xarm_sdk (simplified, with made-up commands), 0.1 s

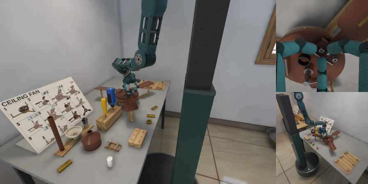R 313 -193 844, -1 0 -100, 75 66 0, 23, tips 0 -19 136, 17 10 137, -17 10 137. Base. Camera -65 596 1249, 34 -85 -41, -93 -36 -3
arm.set_servo_cartesian([313.1, -192.9, 844.1, -179.7, -0.2, 131.6])
arm.set_gripper_position(130)
arm.move_thumb(0.0, -19.4, 136.2)
arm.move_index(16.8, 9.7, 136.8)
arm.move_middle(-17.3, 10.0, 136.9)
base.move(0.0, 0.0, 0.0)

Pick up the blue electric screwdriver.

arm.set_servo_cartesian([312.8, -193.9, 862.0, -179.7, -0.2, 131.6])
arm.set_gripper_position(131)
arm.move_index(16.9, 9.7, 136.7)
arm.move_middle(-17.4, 9.3, 136.9)
